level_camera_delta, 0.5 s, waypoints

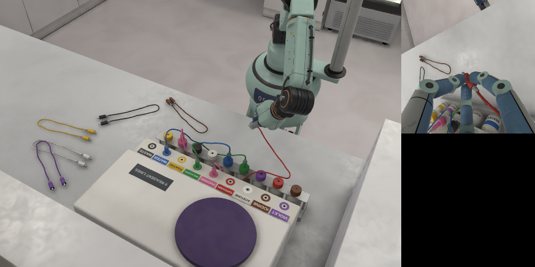R 195 885 954, -30 80 51, 15 57 -81, 10, tips 0 -13 146, 12 3 149, -12 3 149. Base. Camera 1027, 1 70 71, 100 -1 0

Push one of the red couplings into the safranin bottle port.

R506380434441519513491t500500500i486498494m513498494 B500500500
